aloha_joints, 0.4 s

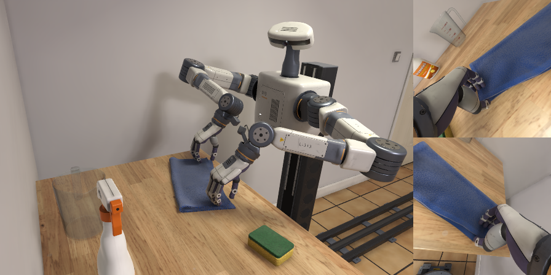R joints 105 4 -101 105 -109 89 -67, 465 78 28, -8 1 -100, 98 -19 -8, 32, tips 15 23 124, 21 70 126, 4 71 125, -13 71 121, -28 73 109. L joints 74 74 -69 114 73 -68 30, 524 329 27, -8 1 -100, -98 20 8, 32, tips 15 -23 124, 21 -70 126, 4 -71 125, -13 -71 122, -28 -73 109. Torso joints 626. Camera 915 981 521, -41 -83 -38, -90 43 4
[1.289, 1.290, -1.202, 1.986, 1.270, -1.186, 0.520, 0.34, 0.015, -0.023, 0.124, 0.021, -0.070, 0.126, 0.004, -0.071, 0.125, -0.013, -0.071, 0.122, -0.028, -0.073, 0.109, 1.827, 0.075, -1.762, 1.840, -1.896, 1.556, -1.163, 0.34, 0.015, 0.023, 0.124, 0.021, 0.070, 0.126, 0.004, 0.071, 0.125, -0.013, 0.071, 0.121, -0.028, 0.073, 0.109, 0.626]

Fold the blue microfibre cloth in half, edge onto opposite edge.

[1.262, 1.291, -1.203, 1.989, 1.250, -1.163, 0.526, 0.34, 0.015, -0.023, 0.124, 0.021, -0.070, 0.125, 0.004, -0.070, 0.126, -0.013, -0.070, 0.122, -0.027, -0.073, 0.109, 1.812, 0.071, -1.777, 1.840, -1.915, 1.547, -1.151, 0.33, 0.015, 0.023, 0.124, 0.021, 0.070, 0.126, 0.004, 0.070, 0.126, -0.012, 0.070, 0.121, -0.028, 0.073, 0.109, 0.627]
